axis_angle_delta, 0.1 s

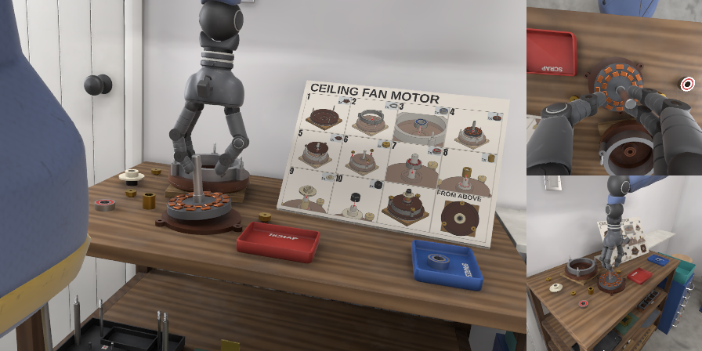R 670 -77 115, -7 2 -100, -5 100 3, 33, tips 0 -26 177, 15 32 179, -15 28 178. Base. Camera -189 -428 350, 93 26 -26, 29 -96 7

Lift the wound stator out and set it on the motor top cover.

position: -0.1 0.0 2.3; rotation: -0.22 -0.98 0.01 1.9; thumb: 0.0 0.0 0.0; index: 0.0 -0.9 -0.2; middle: 0.0 0.7 0.2
